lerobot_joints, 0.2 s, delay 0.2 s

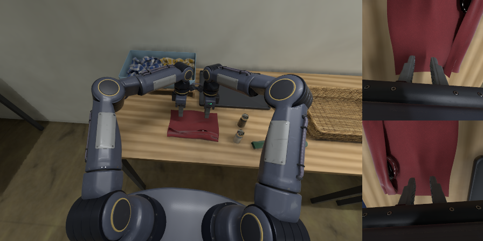R joints 0 65 25 64 -39 77 -56, 555 -80 57, -21 0 -98, 98 0 -21, 26. L joints 6 74 49 61 -61 87 -46, 555 51 56, -20 1 -98, -98 1 20, 28. Torso joints 570. Base. Head 5 55. Camera 46 6 713, 57 5 -82, 9 -100 0
{"right_j1.pos": 0.1, "right_j2.pos": 64.6, "right_j3.pos": 25.1, "right_j4.pos": 64.1, "right_j5.pos": -39.3, "right_j6.pos": 76.8, "right_j7.pos": -56.0, "right_grip.pos": 24, "left_j1.pos": 6.4, "left_j2.pos": 74.1, "left_j3.pos": 49.2, "left_j4.pos": 61.4, "left_j5.pos": -60.9, "left_j6.pos": 87.5, "left_j7.pos": -45.8, "left_grip.pos": 26, "t1.pos": 570.1, "forward.pos": 0.0, "left.pos": 0.0, "turn_left.pos": 0.0, "pan.pos": 4.9, "tilt.pos": 55.0}

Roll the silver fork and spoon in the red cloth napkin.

{"right_j1.pos": -0.5, "right_j2.pos": 62.6, "right_j3.pos": 23.9, "right_j4.pos": 66.5, "right_j5.pos": -44.9, "right_j6.pos": 67.2, "right_j7.pos": -53.3, "right_grip.pos": 28, "left_j1.pos": 6.7, "left_j2.pos": 72.4, "left_j3.pos": 49.0, "left_j4.pos": 64.4, "left_j5.pos": -67.7, "left_j6.pos": 79.0, "left_j7.pos": -43.5, "left_grip.pos": 26, "t1.pos": 569.2, "forward.pos": 0.0, "left.pos": 0.1, "turn_left.pos": 0.0, "pan.pos": 5.0, "tilt.pos": 55.0}
